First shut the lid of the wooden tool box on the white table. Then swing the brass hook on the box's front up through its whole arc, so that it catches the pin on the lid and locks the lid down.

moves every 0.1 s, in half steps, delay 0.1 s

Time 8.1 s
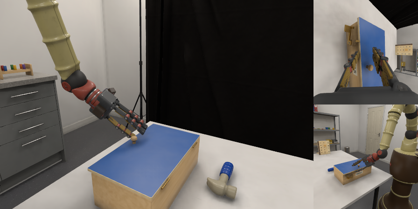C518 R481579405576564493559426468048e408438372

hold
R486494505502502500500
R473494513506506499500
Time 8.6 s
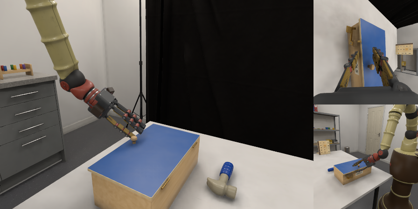C518 R479579406576564493558426466048e406438373

R474496521526518499460
R474498523528520499460
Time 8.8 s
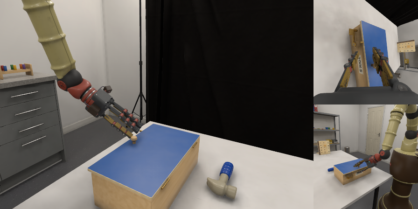C518 R476579408576564493556429458048e404438374

R473502527528520499500
R475506529530520499460
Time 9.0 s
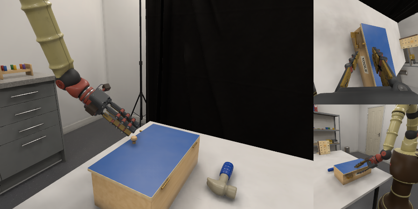C518 R473579411576565494552434447041e402439375

R479508532530522499500
R483508530530522499500
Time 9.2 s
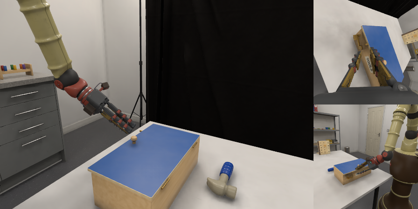C518 R470580414576565495548440436025e400440376

R487510531530520499500
R491514531530520499500
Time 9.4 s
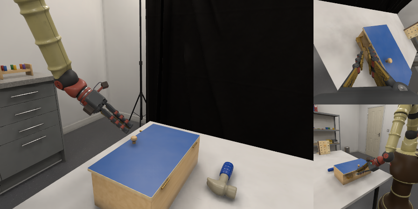C518 R469581418576565496541447426007e399441378

R495514533530520499500
R499514532530520499500
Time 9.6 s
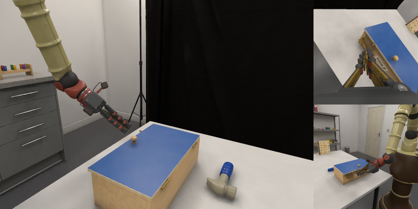C518 R468583422576565497535455418000e398444379

R501518530530520499500
R505518528530520499500
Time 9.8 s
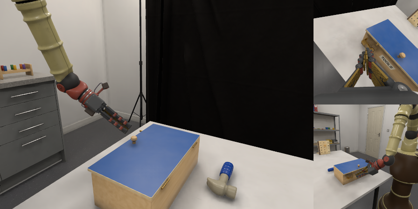C518 R468585425576565498528465411000e398447381

R511518525530520499500
R514518523530520499500
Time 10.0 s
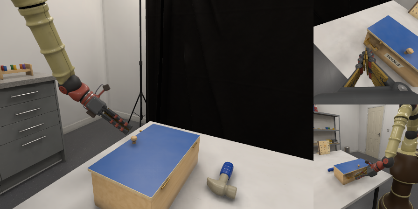C518 R468588429576565499521474406000e398450382

R518520518528520499500
R520518514526518499500
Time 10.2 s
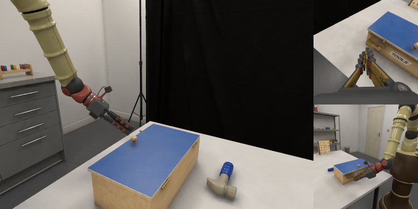C518 R470590432576564500513485402000e399453383

R517514506520512500500
R514508503512506501500
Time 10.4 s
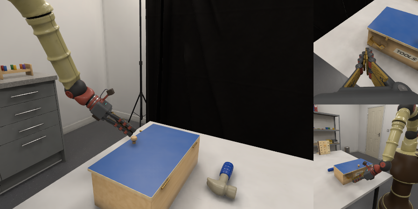C518 R472593433577564501506494400000e400456384

R506502497506502499500
R500498498
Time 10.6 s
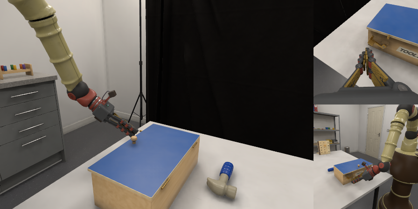C518 R474594434576565502503499400000e402458384

R498496498
hold
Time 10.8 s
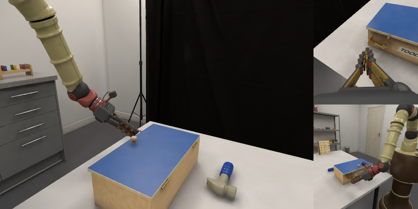C518 R474594434577564502503500400000e402458384

hold
hold
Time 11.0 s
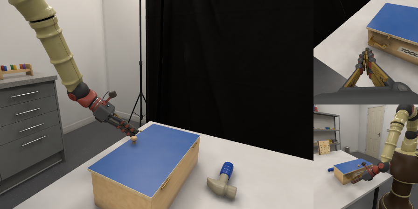C518 R474594434577564502503500400000e402458384

R500496498
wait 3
R514508499
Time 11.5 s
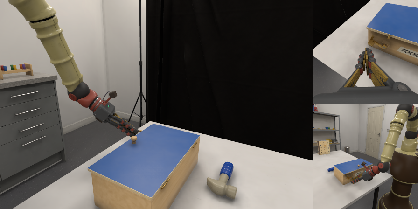C518 R474595434577564502503500400000e402458384

R528522499
R536528496
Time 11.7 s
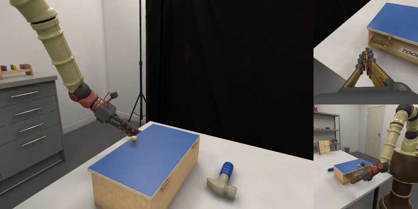C518 R476596434577564502503500400000e402459384

R536522496
R523500494
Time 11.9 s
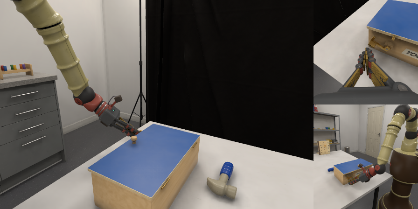C518 R480600434577564502503500400000e405463385

R509476489502500500500
R497458486
